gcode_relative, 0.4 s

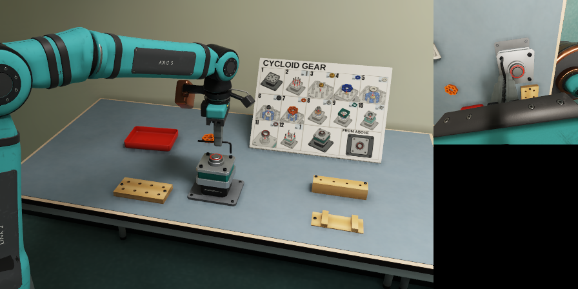R 569 -394 150, 0 0 -100, -100 1 0, 4. Camera -499 -557 749, 86 14 -49, 15 -99 -1

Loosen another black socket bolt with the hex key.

G91 G1 X4.5 Y-1.1 Z0.6 A-0.4 B-0.1 C-16.4 S0.0
